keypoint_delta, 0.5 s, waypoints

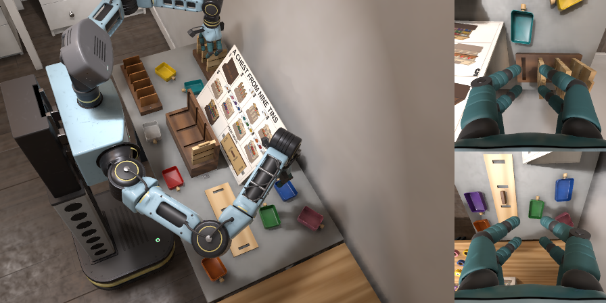R 223 1105 551, 0 100 0, 92 0 40, 29, tips 19 -22 131, 19 22 131, -19 22 131, -19 -22 131. L 28 1173 1145, 0 100 -2, -42 1 91, 25, tips 19 20 131, 19 -21 131, -19 -21 131, -19 20 131. Base. Camera 1352, 7 86 51, 100 -8 0

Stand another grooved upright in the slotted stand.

R501500500495501498503501501t500500500i500500500m500500500r500500500 L530525549500499507504500499i500500500m500500500r500500500 B500500500
